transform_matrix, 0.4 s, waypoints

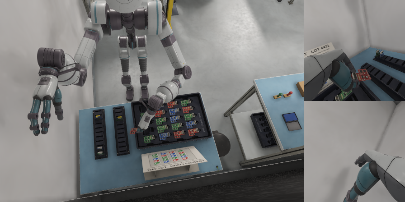R 930 -233 903, 81 0 -59, 59 -1 81, 119, tips 21 -14 152, 30 130 154, 6 130 154. L 760 47 159, 13 -35 -93, -94 24 -23, 13, tips 21 -34 153, 23 -80 155, 9 -55 79. Base. Camera 1155 101 1582, -40 3 -92, 5 100 2
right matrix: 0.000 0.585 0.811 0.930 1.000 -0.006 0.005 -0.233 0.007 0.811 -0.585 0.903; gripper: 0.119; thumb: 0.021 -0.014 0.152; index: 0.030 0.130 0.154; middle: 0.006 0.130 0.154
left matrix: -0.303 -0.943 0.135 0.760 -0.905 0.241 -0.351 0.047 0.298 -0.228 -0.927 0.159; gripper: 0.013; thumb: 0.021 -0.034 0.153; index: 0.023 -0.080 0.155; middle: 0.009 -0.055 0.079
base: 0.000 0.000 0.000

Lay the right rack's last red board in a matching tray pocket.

right matrix: 0.000 0.585 0.811 0.930 1.000 -0.006 0.004 -0.233 0.007 0.811 -0.585 0.903; middle: 0.006 0.130 0.155
left matrix: -0.064 -0.994 0.089 0.747 -0.867 0.011 -0.498 0.104 0.494 -0.109 -0.862 0.132; gripper: 0.000; thumb: 0.025 -0.053 0.148; index: 0.026 -0.060 0.149; middle: 0.009 -0.056 0.079
